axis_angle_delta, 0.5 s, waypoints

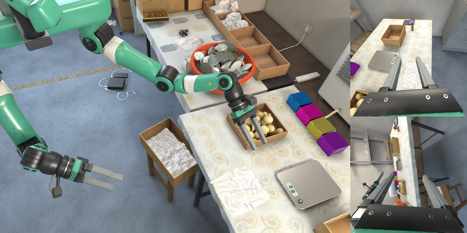R 465 28 991, 53 70 -47, -29 -38 -88, 80. L 606 514 1020, 82 4 -57, 5 -100 0, 40. Base. Camera 865 -7 1768, -53 35 -77, 53 85 2

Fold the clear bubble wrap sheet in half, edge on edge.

right position: 0.0 0.0 -13.0
left position: 0.0 0.0 -13.0; rotation: 0.42 -0.91 0.06 0.2
base: 0.0 0.0 0.0
